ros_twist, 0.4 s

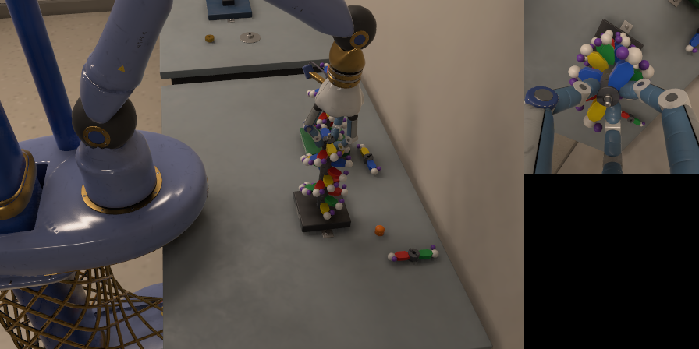R 485 -7 995, -5 4 -100, 100 0 -5, 19, tips 0 -22 146, 14 9 145, -11 9 145. Base. Camera 229 -787 1675, 11 72 -69, 99 -15 0

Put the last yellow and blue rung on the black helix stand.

twist: {linear: {x: 0.000, y: 0.000, z: 0.000}, angular: {x: 0.00, y: 0.00, z: 0.00}}
gripper: {position: 0.020}
thumb: {thumb_x: 0.000, thumb_y: -0.014, thumb_z: 0.004}
index: {index_x: -0.004, index_y: 0.005, index_z: 0.000}
middle: {middle_x: 0.002, middle_y: 0.011, middle_z: 0.001}
cmd_vel: {linear: {x: 0.000, y: 0.000}, angular: {z: 0.000}}
